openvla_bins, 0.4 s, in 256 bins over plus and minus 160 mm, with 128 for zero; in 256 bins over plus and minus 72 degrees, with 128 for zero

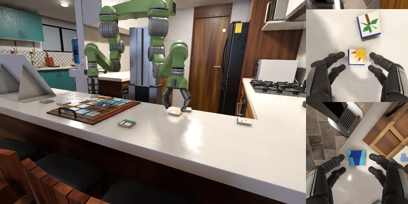R -389 -77 1093, -2 97 25, 25 25 -94, 59, tips 19 -38 147, 18 38 147, -18 38 146, -18 -38 146. L 110 22 792, -2 97 26, 89 14 -44, 60, tips 18 38 147, 18 -38 147, -18 -38 147, -18 38 147. Base. Camera 1225, 2 -97 -26

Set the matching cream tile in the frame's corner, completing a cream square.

128 128 128 128 128 128 120 128 128 128 128 128 128 128 128 128 128 128 128 127 144 133 128 128 128 121 128 128 128 128 128 128 128 128 128 128 128 128 128 128 128
